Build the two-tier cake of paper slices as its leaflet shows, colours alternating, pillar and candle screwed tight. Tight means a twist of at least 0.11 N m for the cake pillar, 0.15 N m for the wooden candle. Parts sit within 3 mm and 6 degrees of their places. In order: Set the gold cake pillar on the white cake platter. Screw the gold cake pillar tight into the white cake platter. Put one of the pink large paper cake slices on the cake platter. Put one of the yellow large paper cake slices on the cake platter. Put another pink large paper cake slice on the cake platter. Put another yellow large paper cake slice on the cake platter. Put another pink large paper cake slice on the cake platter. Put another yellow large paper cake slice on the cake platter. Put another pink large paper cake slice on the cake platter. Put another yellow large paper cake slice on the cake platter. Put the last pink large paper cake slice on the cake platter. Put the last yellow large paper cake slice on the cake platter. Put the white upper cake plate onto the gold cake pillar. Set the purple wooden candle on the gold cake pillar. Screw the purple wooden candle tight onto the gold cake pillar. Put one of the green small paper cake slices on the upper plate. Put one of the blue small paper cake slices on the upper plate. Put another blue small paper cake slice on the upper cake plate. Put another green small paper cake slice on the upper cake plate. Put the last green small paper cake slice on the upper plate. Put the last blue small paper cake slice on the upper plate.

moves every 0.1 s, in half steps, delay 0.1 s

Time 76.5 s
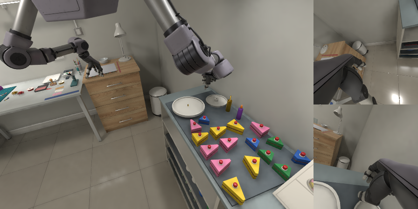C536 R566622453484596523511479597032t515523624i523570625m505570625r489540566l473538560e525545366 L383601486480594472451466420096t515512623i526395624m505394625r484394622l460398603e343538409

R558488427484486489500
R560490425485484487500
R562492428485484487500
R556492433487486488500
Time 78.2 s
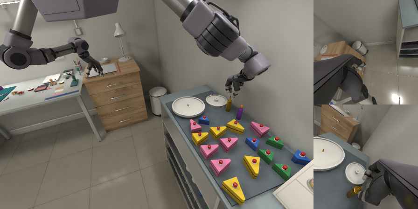C536 R592622422500600500487500599032t515523624i523570625m505570625r489540566l473538560e540531361 L383602486480594472451466420096t515512623i526395624m505394625r484394622l460398603e343538409

R500550500
R499542502
R498528501
R500516500
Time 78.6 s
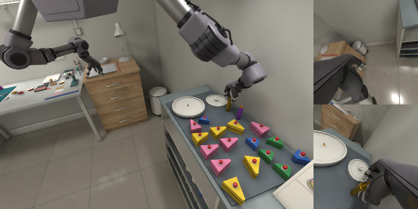C536 R592632422499600501488499599032t515523624i523570625m505570625r489540566l473538560e538537371 L383601486480594473451466420096t515512623i526395624m505394625r484394622l460398603e343538409

R500508500
R500504500
R500502500
hold
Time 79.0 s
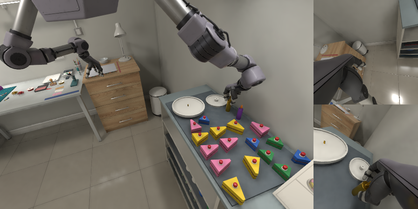C536 R591634422500600500487500599032t515523624i523570625m505570625r489540566l473538560e538538373 L383602486480594473451466420096t515512623i526395624m505394625r484394622l460398603e343538409

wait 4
R501500498
hold
hold
hold
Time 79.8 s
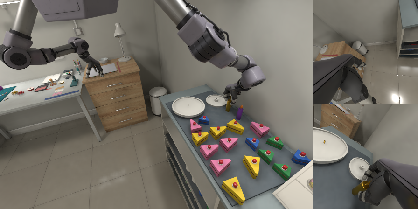C536 R592634422500600500487500599032t515523624i523570625m505570625r489540566l473538560e538538373 L383602486480594473451466420096t515512623i526395624m505394625r484394622l460398603e343538409

Rt500504500i500498500m500496500
Rt500505500i500496500m500495500
Rt500505500m500495500
Rt500505500i500496500m500494500
Rt500504500i500496500m500494500
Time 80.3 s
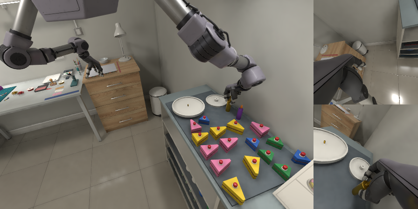C536 R592634422500600500487500599023t515528624i522567625m505566626r489540566l473538560e538538373 L383602486480594473451466420096t515512623i526395624m505394625r484394622l460398603e343538409

Rt500502500i500496500m500499500
Rt500499499i500496500
Rt500504499i500500499m500497499
Rt500509498i500498499m500494498r500500499l500500499
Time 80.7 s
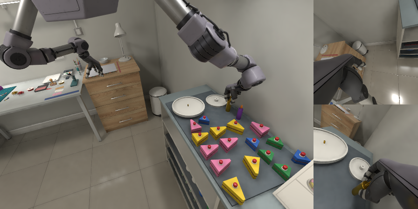C536 R592634422500600500487500599021t515528625i522563625m505564626r489540566l473538560e538538373 L383602486480594473451466420096t515512623i526395624m505394625r484394622l460398603e343538409

Rt501512497i500498499m500493498r500500497l500500497
Ri500496500
R500490500i500496499r500500497
R500474500m500493497r500500497l500500498
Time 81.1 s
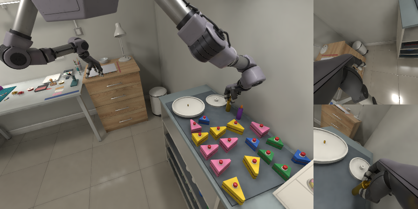C536 R592634422500600500487500599018t515530624i522564625m505563626r489540564l473538557e538538373 L383602486480594473451466420096t515512623i526395624m505394625r484394622l460398603e343538409

R493460502498490499500l500500498
R481456503500474500500r500500497l500500498
R462462508500458500500t501511497i500495499m500493497r500500497l500500498
R440476512500446500500t501512497m500492497l500501498
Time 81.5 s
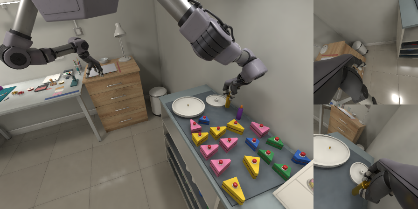C536 R589626422500600500475500597018t515530624i522564625m505563626r489540560l473538555e539535366 L383602486480594472451466420096t515512623i526395624m505394625r484394622l460398603e343538409

R427490517501440502500t501513497i500494499r500501497l500501498
R425496516501438502500l500501498
R427496517500438500500
R424496518499438502500r500501499l500501499
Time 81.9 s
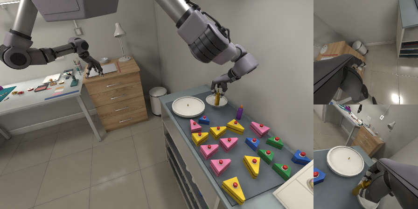C536 R573623426501600500435500576018t515530624i522563625m505563626r488541557l473539552e537536365 L383602486480594473451466420096t515512623i526395624m505394625r484394622l460398603e343538409

R420496519499438502500
R422494518499440502500
R422494518499438502500
R424496520499438502500
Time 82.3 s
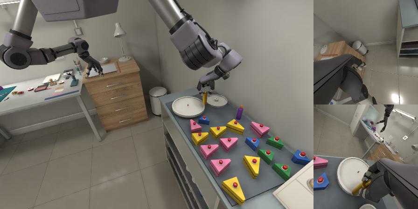C536 R556622429500600500408500538018t515530624i522563625m505563626r488542556l472539551e530542369 L383602486480594473451466420096t515512623i526395624m505394625r484394622l460398603e343538409

R426496519498442499500
R431496516498446499500
R442498515499454502500
R456500515499464502500
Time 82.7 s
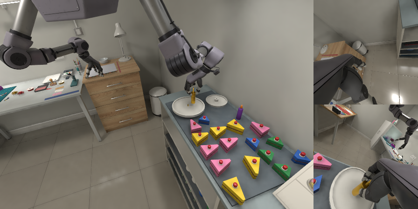C536 R541621433500600500400500497018t515530624i522563625m505563626r488542556l472539551e519551376 L383602486480594473451466420096t515512623i526395624m505394625r484394622l460398603e344539409

R470504510498474501500
R482508503498484501500
R494510498500492500500
R500508500500496500500
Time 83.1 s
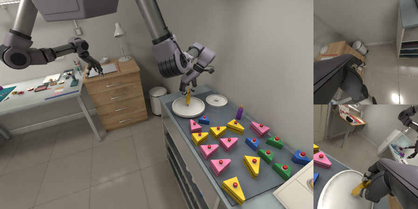C536 R535623434500600500402500480018t515530624i522563625m505563626r488542556l472539551e511556383 L383601486480594473451466420096t515512623i526395624m505394625r484394622l460398603e343538409

R499506502
hold
hold
hold
hold
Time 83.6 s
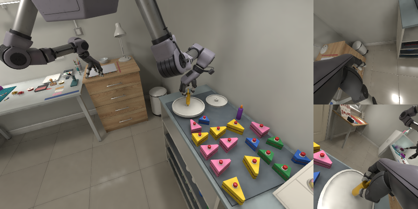C536 R535624434500600500402499479018t515530624i522563625m505563626r488542556l472539551e510556384 L383602486480594473451466420096t515512623i526395624m505394625r484394622l460398603e343538409

hold
R500504500496500499500
R502506501
R501506502
R501504498
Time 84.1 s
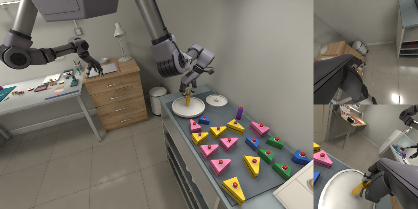C536 R535625434500600498402500479018t515530624i522563625m505563626r488542556l472539551e510556385 L383601486480594473451466420096t515512623i526395624m505394625r484394622l460398603e343538409

R501504498
R500506500
R500508500
R500500500
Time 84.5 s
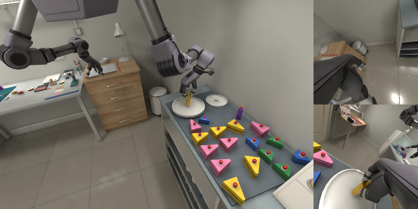C536 R536626434500600498402500479018t515530624i522563625m505563626r488542556l472539551e510557386 L383602486480594473451466420096t515512623i526395624m505394625r484394622l460398603e343538409

hold
hold
hold
hold
hold
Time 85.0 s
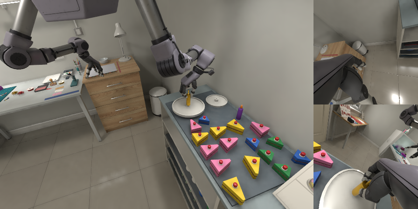C536 R536625434500600498402500479018t515530624i522563625m505563626r488542556l472539551e510557386 L383602486480594473451466420096t515512623i526395624m505394625r484394622l460398603e343538409

R498494499
R498490499
hold
hold
hold
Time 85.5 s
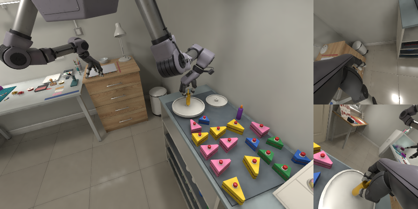C536 R535624434500600498402500479018t515530624i522563625m505563626r488542556l472539551e510556385 L383602486480594473451466420096t515512623i526395624m505394625r484394622l460398603e343538409

hold
R499502502498500499500t500513497i500494498m500493498r500501500l500501499
R499504504
hold
R500502500
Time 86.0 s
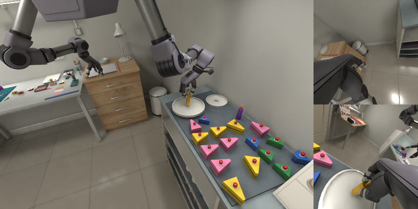C536 R535625434500600497402500479018t515530625i522563625m505563626r488543556l472540551e509557386 L383601486480594473451466420096t515512623i526395624m505394625r484394622l460398603e343538409

R500504500
R499506502
R499508502
R500500500
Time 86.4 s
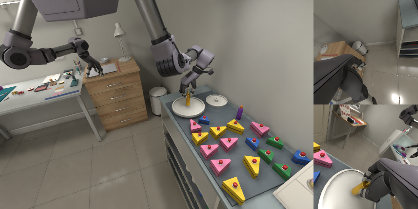C536 R535626435500600497402500479018t515530625i522563625m505563626r488543556l472540551e509557386 L383602486480594473451466420096t515512623i526395624m505394625r484394622l460398603e343538409

R499498498
hold
hold
hold
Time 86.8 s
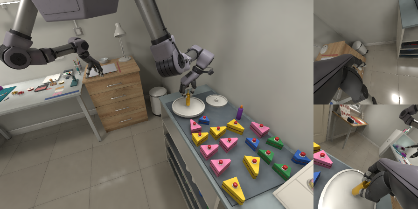C536 R535625434500600497402500479018t514530625i522563625m505563626r488543556l472540551e509557386 L383602486480594473451466420096t515512623i526395624m505394625r484394622l460398603e343538409

hold
R500496500
R499494502
R499494502
hold
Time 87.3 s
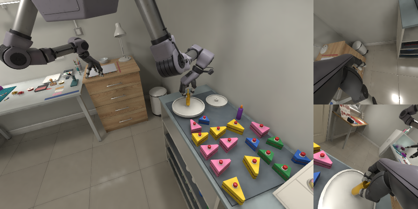C536 R535625434500600497402500479018t514530625i522563625m505563626r488543556l472540551e509557386 L383602486480594473451466420096t515512623i526395624m505394625r484394622l460398603e343538409

hold
Rt502513496m500492497
hold
hold
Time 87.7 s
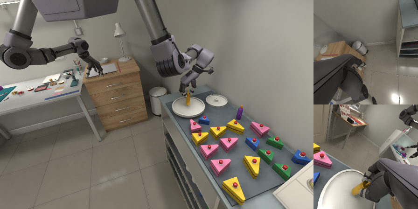C536 R535624435500600497402500479018t515530625i522563625m505563626r488543556l472540551e509557386 L383602486480594473451466420096t515512623i526395624m505394625r484394622l460398603e343538409

hold
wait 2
R499500502
hold
hold
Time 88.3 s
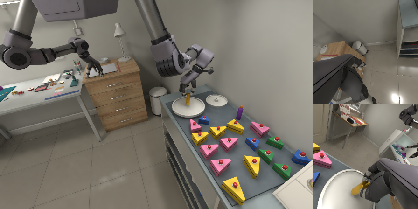C536 R535624435500600497402500479018t515530625i522563625m505563626r488543556l472540551e509557386 L383602486480594473451466420096t515512623i526395624m505394625r484394622l460398603e343538409

hold
R502502499504500499500
R503504497511500499500
R504504495510500501500
R502504499
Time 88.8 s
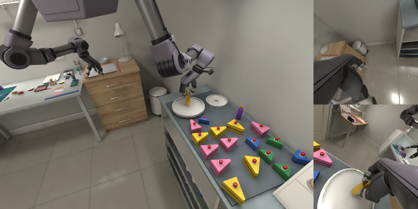C536 R535625435501600501402501479018t515530625i522563625m505563626r488543556l472540551e509556384 L383602486480594473451466420096t515512623i526395624m505394625r484394622l460398603e343538409

R501504502
R499506502
R500508500
R500498500
